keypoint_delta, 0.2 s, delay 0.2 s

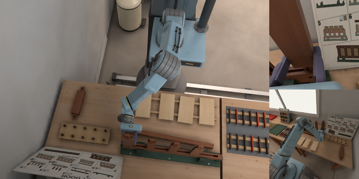R -75 1139 245, -12 -1 -99, -99 0 12, 45. Base. Camera 1287, -2 91 41, 100 2 0

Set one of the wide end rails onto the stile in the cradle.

R500513500491500501509500499 B500500500
